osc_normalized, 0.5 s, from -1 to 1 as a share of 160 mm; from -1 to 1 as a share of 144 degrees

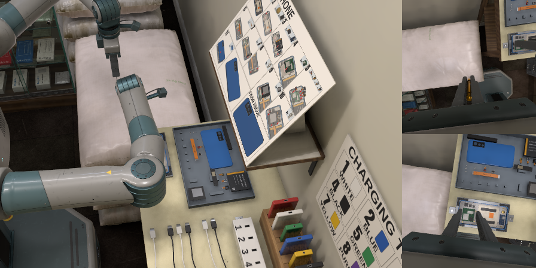R 558 53 40, 21 0 -98, -2 -100 0, 42. L 470 292 141, 0 0 -100, 0 -100 0, 10. Base. Camera 474 -846 1219, 17 59 -79, 98 -21 5

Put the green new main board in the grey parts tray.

[0.001, -0.006, -0.047, 0.000, 0.000, 0.000, 0.34, 0.000, 0.000, 0.000, 0.000, 0.000, 0.000, 1.00, 0.000, 0.000, 0.000]
